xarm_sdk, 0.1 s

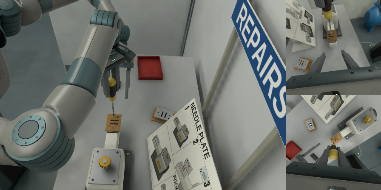R 496 160 270, 0 0 -100, -50 -87 0, 29. L 475 257 129, 16 -65 -74, -97 -24 0, 70. Base. Camera 724 -343 870, -15 64 -75, 96 27 4
right.set_servo_cartesian([495.9, 159.6, 270.4, -179.8, 0.0, -29.8])
right.set_gripper_position(192)
left.set_servo_cartesian([475.3, 257.2, 128.9, 179.9, -42.1, -75.9])
left.set_gripper_position(462)
base.move(0.0, 0.0, 0.0)

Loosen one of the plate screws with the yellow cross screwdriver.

right.set_servo_cartesian([496.3, 159.9, 269.0, -179.8, 0.0, -29.8])
right.set_gripper_position(0)
base.move(0.1, 0.0, 0.0)
